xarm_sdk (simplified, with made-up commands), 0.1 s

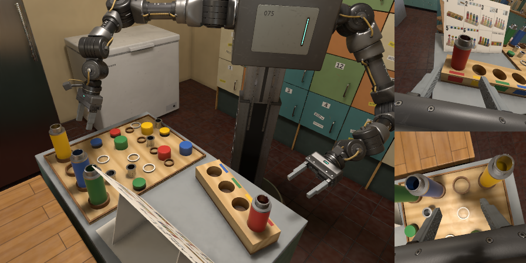R 366 -724 974, 31 -26 -91, -64 -77 0, 74. L 543 71 931, 52 -77 -37, -83 -56 0, 74. Base. Camera 1185 -211 1550, -82 -7 -57, -11 99 3
right.set_servo_cartesian([366.1, -724.2, 974.0, -179.9, -23.8, -39.5])
right.set_gripper_position(570)
left.set_servo_cartesian([543.4, 71.4, 931.2, -179.8, -68.0, -56.4])
left.set_gripper_position(572)
base.move(0.0, 0.0, 0.0)

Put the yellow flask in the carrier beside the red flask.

right.set_servo_cartesian([347.3, -783.7, 971.7, -179.9, -24.5, -40.5])
left.set_servo_cartesian([543.5, 71.2, 930.9, -179.9, -68.0, -56.3])
base.move(-0.2, 0.0, 0.0)
